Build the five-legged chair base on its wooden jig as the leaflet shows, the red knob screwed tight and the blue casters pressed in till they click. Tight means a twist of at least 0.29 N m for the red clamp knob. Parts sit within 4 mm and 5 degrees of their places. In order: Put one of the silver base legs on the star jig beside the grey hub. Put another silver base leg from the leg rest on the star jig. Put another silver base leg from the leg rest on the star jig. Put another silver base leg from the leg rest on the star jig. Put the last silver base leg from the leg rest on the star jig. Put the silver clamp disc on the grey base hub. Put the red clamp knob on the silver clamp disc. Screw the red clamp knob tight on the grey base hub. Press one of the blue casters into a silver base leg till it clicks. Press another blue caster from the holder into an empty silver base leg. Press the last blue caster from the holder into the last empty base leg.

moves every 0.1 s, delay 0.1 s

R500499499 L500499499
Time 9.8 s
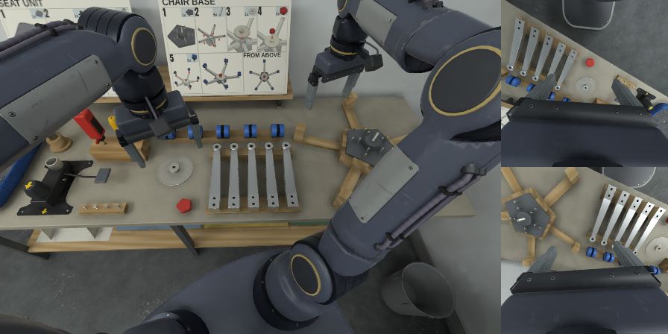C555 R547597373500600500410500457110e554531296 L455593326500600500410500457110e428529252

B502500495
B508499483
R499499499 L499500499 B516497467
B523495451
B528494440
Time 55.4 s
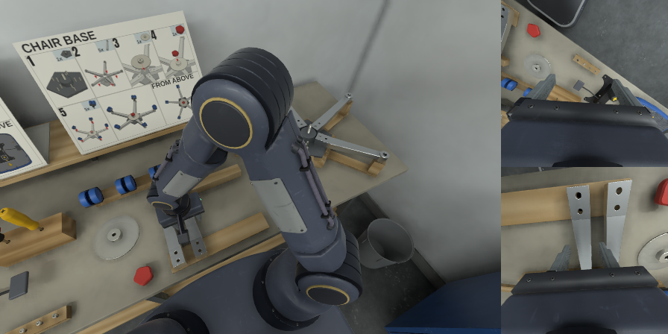C555 R450663316497600507409500458054e495539303 L373606246500600500441500419110e421543185

hold
R502506500
R502513501
R502521501
R501524501
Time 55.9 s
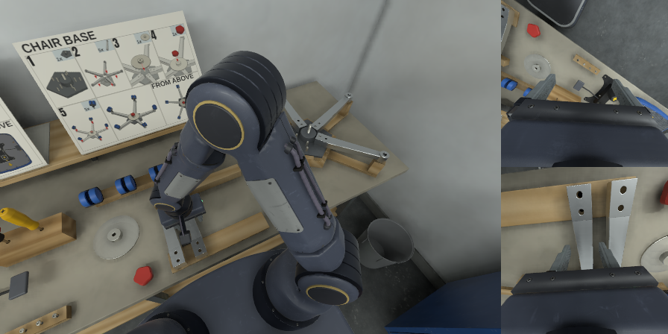C555 R450667316497600507409500458054e493541303 L373606246500600500441500419110e421543185

R502522501
R502517502
R502509501
R501503500500499500500
hold
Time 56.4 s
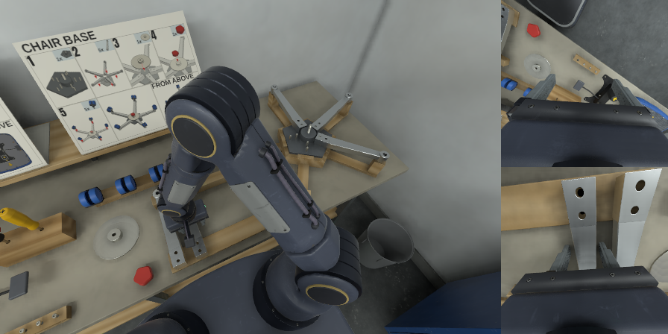C555 R451675317497600507409500458054e486546305 L373606247500600500441500419110e421543184

R501499499500500501460
R501499499500500501460
R501499500500500500460
hold
hold
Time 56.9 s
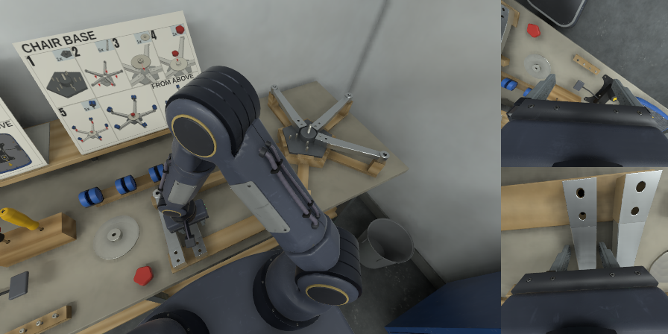C555 R451675317497600507410500457052e486546305 L373606247500600500441500419110e421543185

R501500499500500500460
R501500499500500500467
hold
R501498499
R501490499e508495501
R500479499e517488500
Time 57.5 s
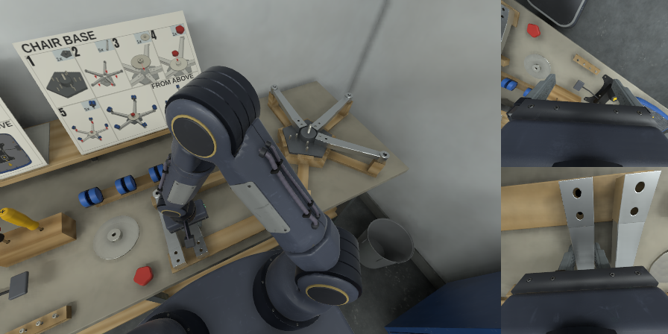C555 R451675316497600507410500457033e486546305 L373606246500600500441500419110e421543184

R501464500e528481497
R501454500e535477494
R501458500e531481494
R501469499e522487495
R501484499e511494497
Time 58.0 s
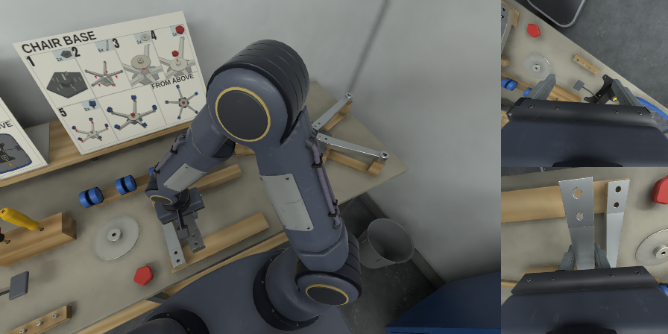C555 R450657317497600507410500457033e499537304 L373606247500600500441500419110e421543185

Re504498499
hold
hold
R507489503
R514479507501499501500
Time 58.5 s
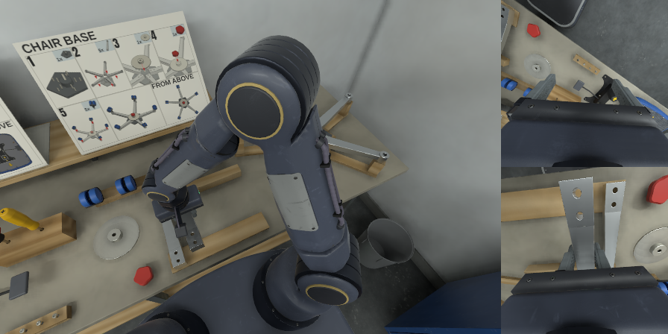C555 R450655316497600507410500457033e502536303 L373606246500600500441500419110e421543185

R525472513501493501500
R534472518500486500500
R539480522500478500500
R539491522500472500500
R539499521500470500500
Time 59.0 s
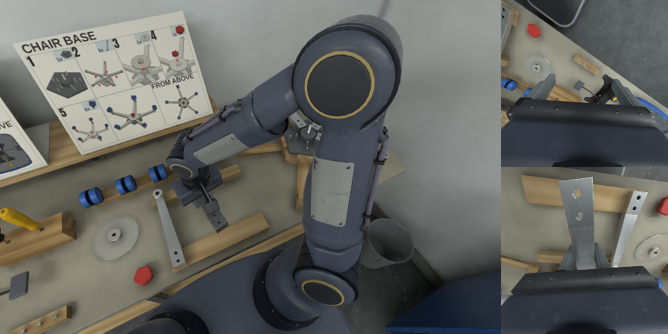C555 R465643325494600506423499437033e521531304 L373606246500600500441500419110e421543185

R538500521501469500500
R538500521501469500500
R538500522501469499500
R539499522500469499500
R540499522500469500500
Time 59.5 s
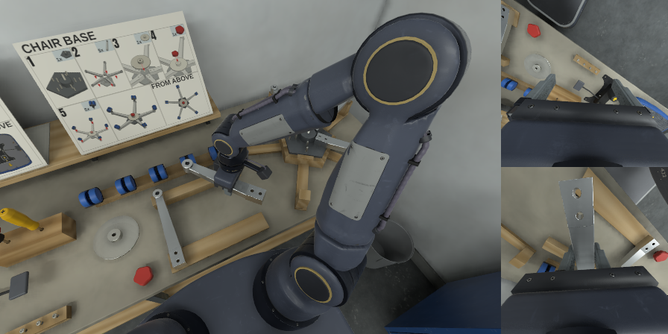C555 R484644336492600503468500405033e538532307 L373606246500600500441500419110e421543184

R540499521500470500500
R540499521501469500500
R540499522501469500500
R540499522500469500500
R539498522500469500500
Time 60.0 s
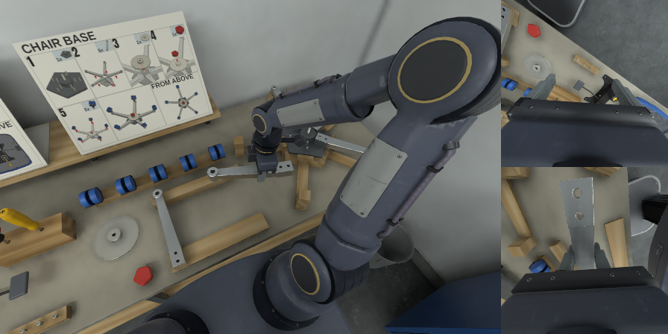C555 R505644347492600498523500403033e549533306 L373606246500600500441500419110e421543184

R537498521500469500500
R537499521501469500500
R538499522501469500500
R539499522500469500500
R538498522500469500500
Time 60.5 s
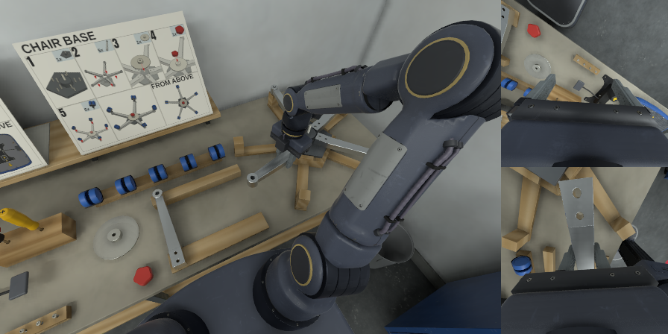C555 R525644359494600494571500429033e554535308 L373606246500600500441500419110e421543184

R540499522500469499500
R539500522501470499500
R535503518501473500500
R528508514500478500500
R515515507500487500500
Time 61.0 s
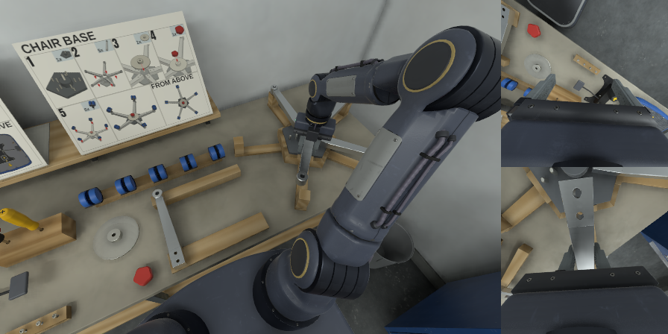C555 R544645369498600492596500474033e558539313 L373606246500600500441500419110e421543184

R506519503
R502517500
R501512500500500500500
R500508500
R500507500
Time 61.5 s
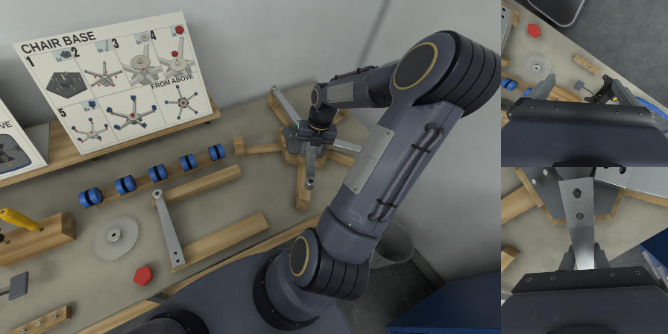C555 R547654371498600492598500482033e559543318 L373606246500600500441500419110e421543184

hold
R500500499
hold
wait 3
R499499499
hold
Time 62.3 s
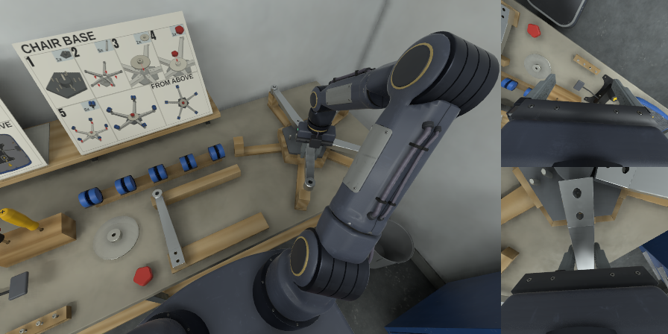C555 R546655371498600492598500481033e560544320 L373606246500600500441500419110e421543184

hold
R500498499
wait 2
R500502497
R500506496
R500509496
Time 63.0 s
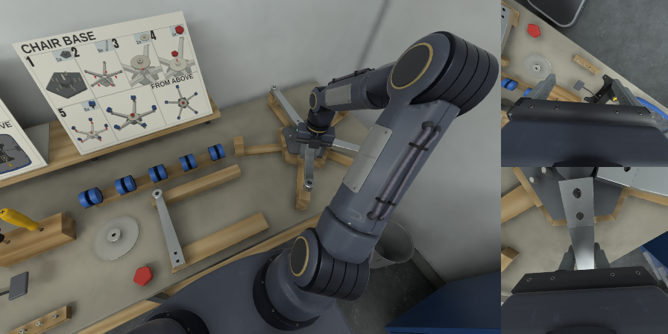C555 R546656371498600492598500481033e559544320 L373606246500600500441500419110e421543184

R500509498
R499510499
R499512499
R499513498
R500512498
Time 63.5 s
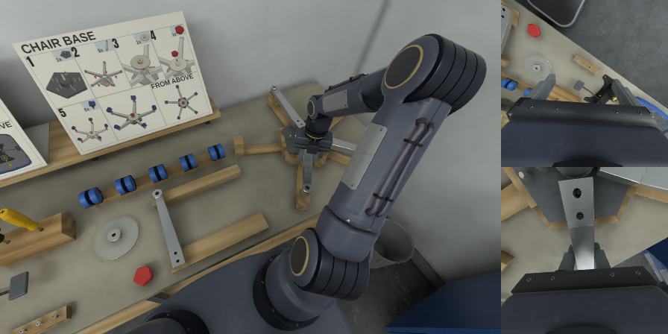C555 R546662370499600492598500481033e559546323 L373606246500600500441500419110e421543184

R500507498
hold
hold
R500501498500500500521
hold
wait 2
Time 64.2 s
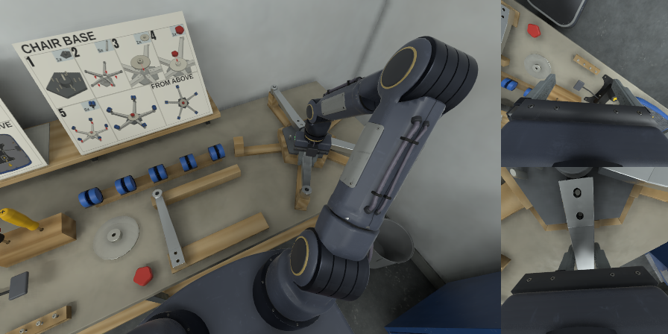C555 R546665371498600492598500481033e560548325 L373606246500600500441500419110e421543184

hold
R500499500
R500497500
R500489500
R499478500
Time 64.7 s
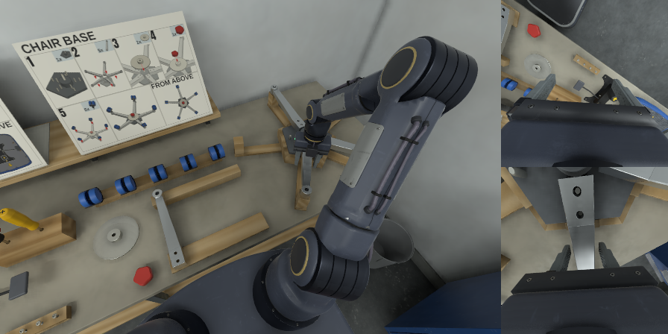C555 R546665370498600492598500481054e560548325 L373606246500600500441500419110e421543184

R495464497500503500500
R488459493500508500500
R476470484500518500500
R464486477500526500500
R458496475500530500500
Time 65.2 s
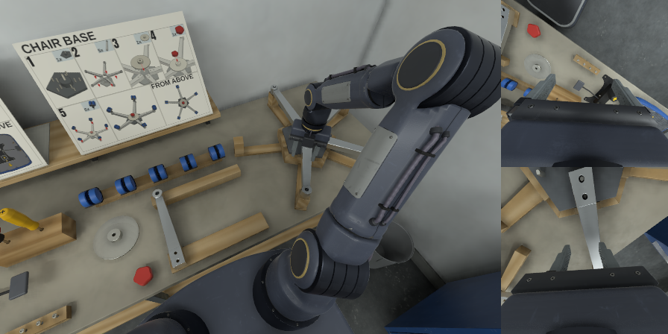C555 R538650366497600492593500464054e558540315 L373606246500600500441500419110e421543185

R457497475499531500500
R458499476499531500500
R458501476500531500500
R457501475500531500500
R457499474500531501500
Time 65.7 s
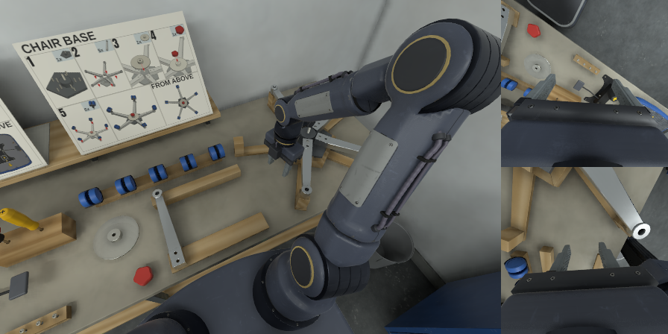C555 R516649354494600495561500421054e552536311 L373606246500600500441500419110e421543184

R457499475500531501500
R458499476500531500500
R457500476500531500500
R458501477500531501500
R457500477500531501500
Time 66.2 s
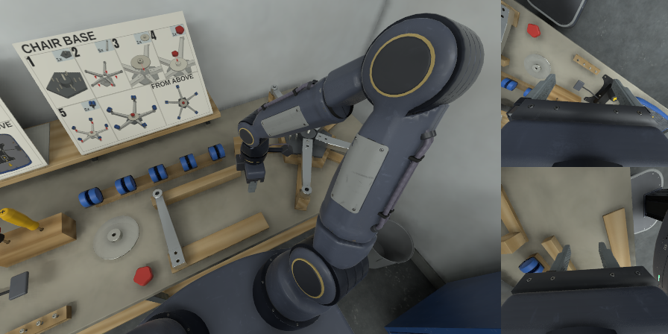C555 R494649341493600500511500401054e543534310 L373606246500600500441500419110e421543184

R455499476499532501500
R455500475499532500500
R455502473500531500500
R451502472500531500500
R447502471500531501500
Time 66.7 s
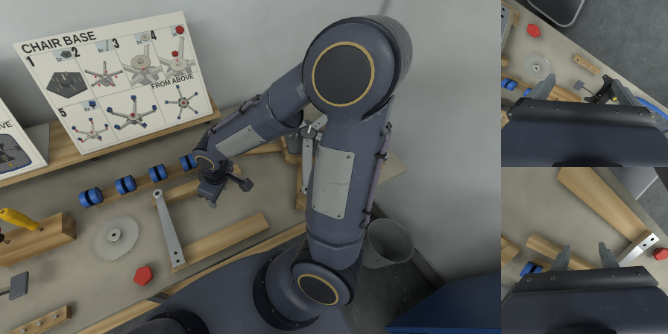C555 R470650328494600504456500410054e525533309 L373606246500600500441500419110e421543184

R443503466500532501500
R445505463500531501500
R450507467500528501500e451510470
R456509475500524501500
R469515484500517500500
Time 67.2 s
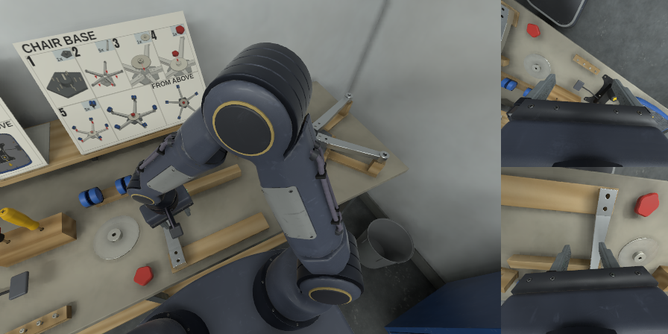C555 R442652312496600507417500445054e499536298 L373606247500600500441500419110e421543185

R481522491500510500500
R492524497500505501500
R498522498
R500514499
hold
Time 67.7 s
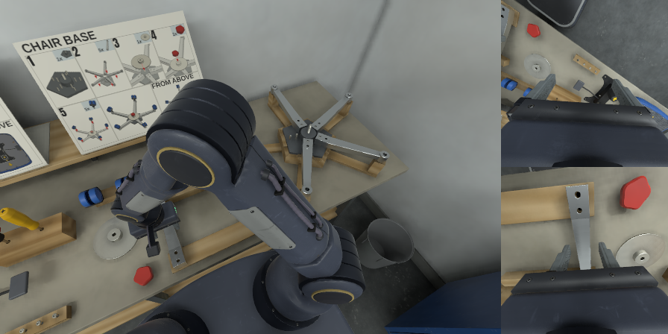C555 R435663309497600507410500457054e485543293 L373606247500600500441500419110e421543185

hold
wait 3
R502499500
hold
hold
hold
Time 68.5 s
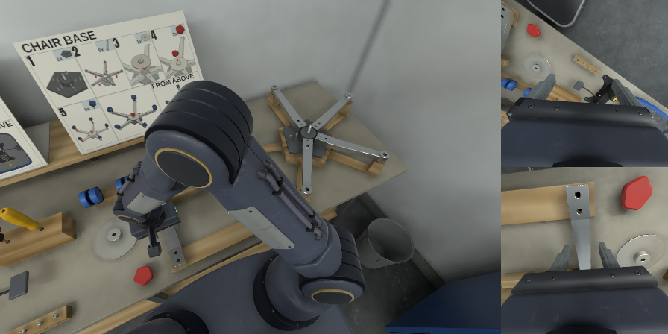C555 R435663309496600507410500457054e484543293 L373606247500600500441500419110e421543185

R503506501
R505513502499500500500
R505520502
R503522501
R502521500
R501517501
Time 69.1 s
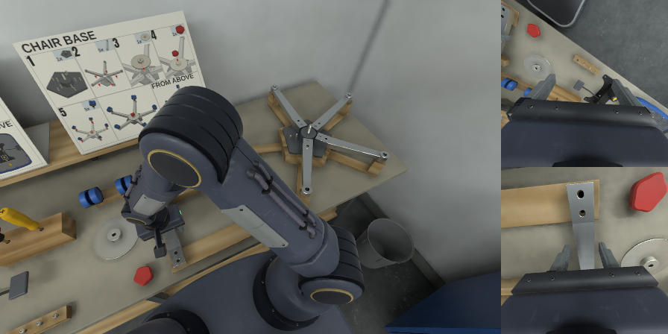C555 R436671309497600506410500457054e480547295 L373606247500600500441500419110e421543185

R501509501
hold
hold
R501499500500500500460
R501499500500500500460
R501499499500500500460
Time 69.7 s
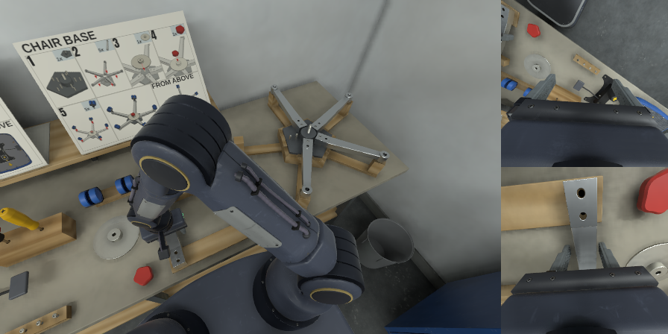C555 R436675310497600506410500457054e477550296 L373606247500600500441500419110e421543185

R501500499
R501500500500500500460
R501500500500500500467
R501498500
R501490500
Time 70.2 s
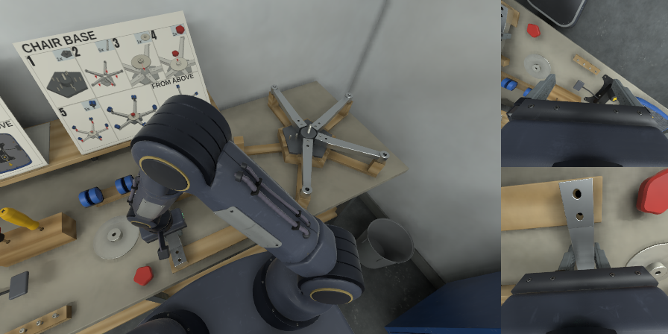C555 R436675310497600506410500457033e477550296 L373606247500600500441500419110e421543185

R501478500
R501462500
R500453499
R500457499
R500468499
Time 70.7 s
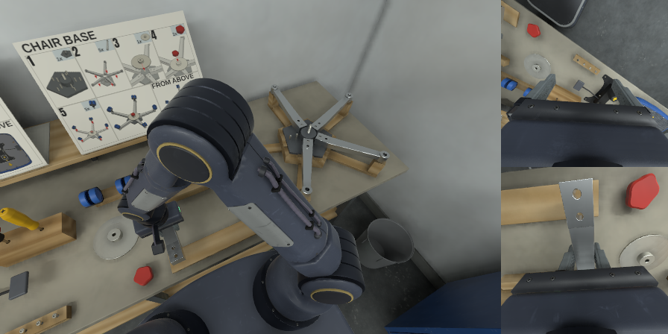C555 R436662310497600506410500457033e486542295 L373606247500600500441500419110e421543185

R501483499
R501493499
hold
hold
R505490505
R510482511
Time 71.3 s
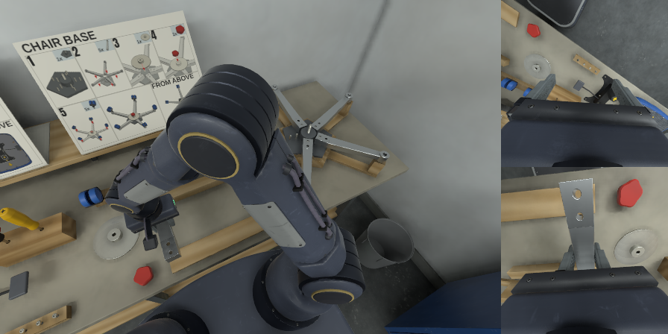C555 R436654309497600506410500457033e491539293 L373606247500600500441500419110e421543185

R520476521501497501500
R529477528500493500500
R536483535500489500500
R538491539500486500500
R539498542501483500500
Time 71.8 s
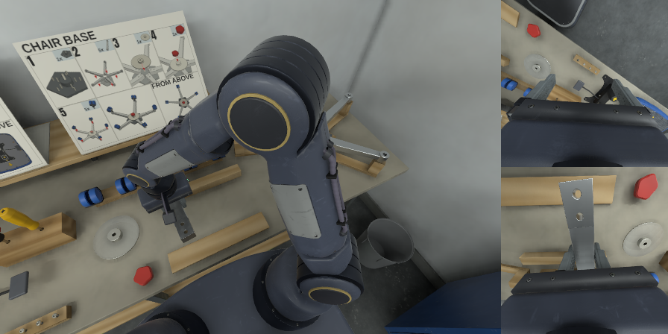C555 R447645321496600506414499449033e505534299 L373606247500600500441500419110e421543185

R539500542501482500500
R540500542501483500500
R540497541500483500500
R540496541500483500500
R539496542501483500500
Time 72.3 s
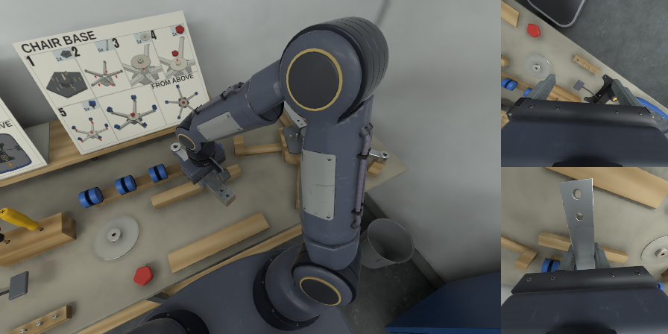C555 R466644342494600505434500425033e521534310 L373606246500600500441500419110e421543184

R537498540501483500500
R538499539501482500500
R539501540500482500500
R539500541500483500500
R539501540501483500500
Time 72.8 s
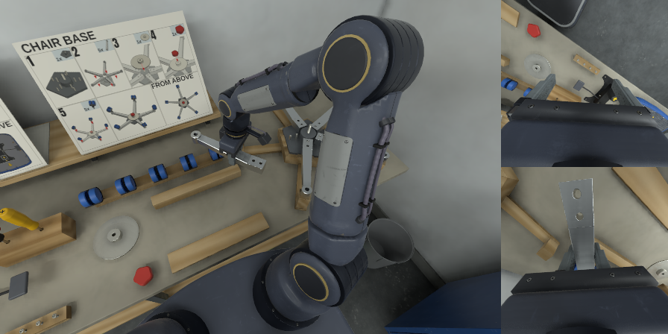C555 R486644363493600503461500408033e533537318 L373606246500600500441500419110e421543184

R540501538501483501500
R540501539500482501500
R538500541500482500500
R535499540501483500500
R534499539501484500500
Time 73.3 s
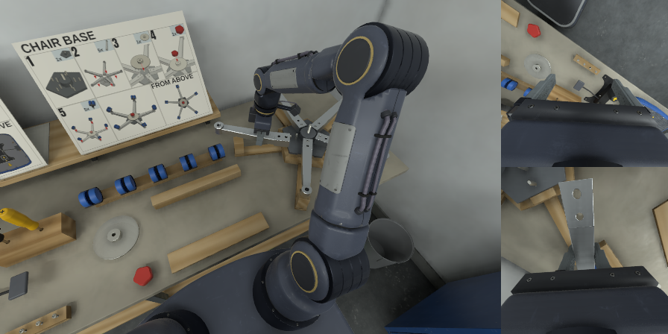C555 R506645384492600500491499400033e541543326 L373606246500600500441500419110e421543184

R529502532501487500500
R522508524500490500500
R511514512500495500500
R505518505
R501516500501499500500
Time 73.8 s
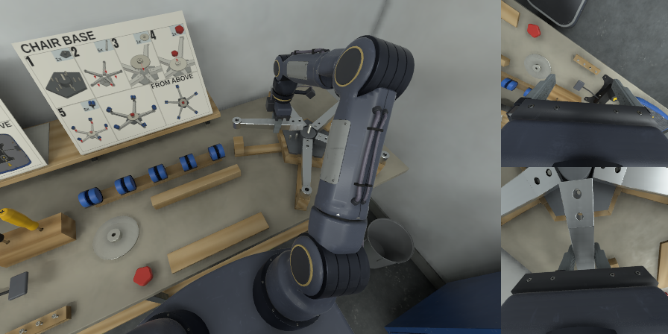C555 R519649399492600498512499401033e545552335 L373606246500600500441500419110e421543184

R501512498
R501509499
R501507500
R501503500
hold
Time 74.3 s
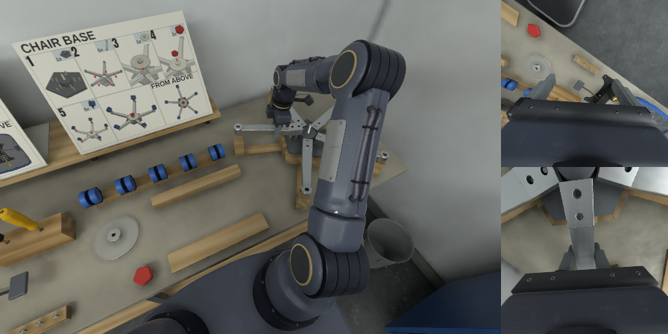C555 R519656399492600499513500401033e545555338 L373606246500600500441500419110e421543184

R500498499
hold
hold
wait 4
R499503497
R499508496
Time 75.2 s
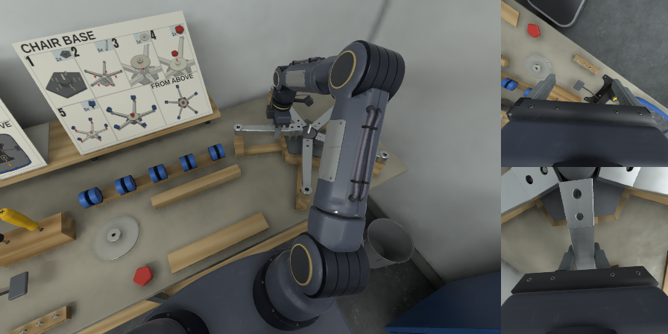C555 R519656400492600499513500401033e545555338 L373606246500600500441500419110e421543184

R499511496
R500512498
R500514499
R501514499
R501509499
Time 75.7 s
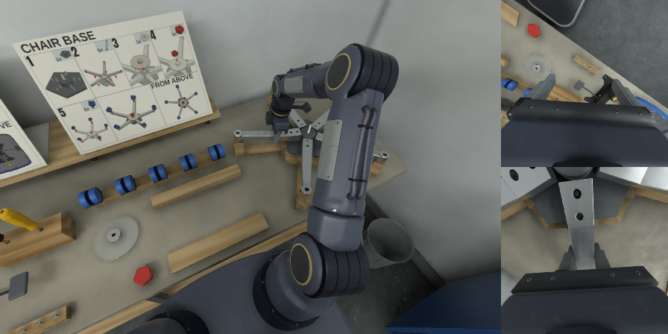C555 R519663399492600499513500401033e544557340 L373606246500600500441500419110e421543184

hold
hold
R500500499500500500521
hold
hold
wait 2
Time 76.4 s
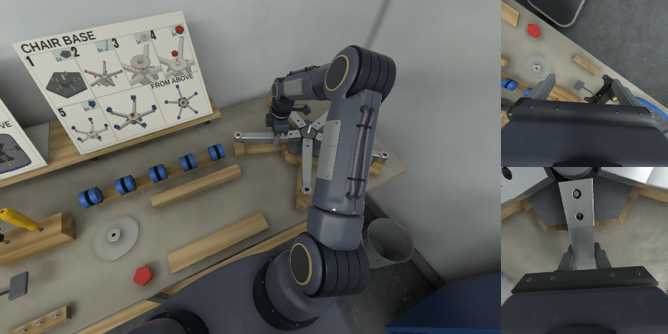C555 R519665399492600499513500401043e544558341 L373606246500600500441500419110e421543184

hold
R501494499
R501485498
R496473494500502500504
R487463489500504500500
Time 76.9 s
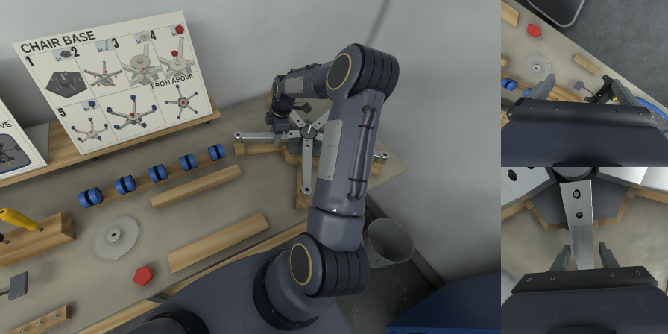C555 R519661398492600499513500401054e544557340 L373606246500600500441500419110e421543184

R473464481500508500500
R458475471500513499500
R448487464500516499500
R444490461500517499500
R444492460499517499500
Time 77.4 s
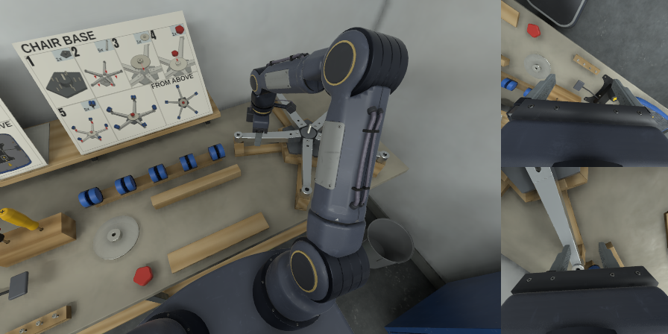C555 R500649385493600501492500400057e538546330 L373606246500600500441500419110e421543184

R443495460499517499500
R444497462499517499500
R445496463500518500500
R447497464500518500500
R447500462499518500500
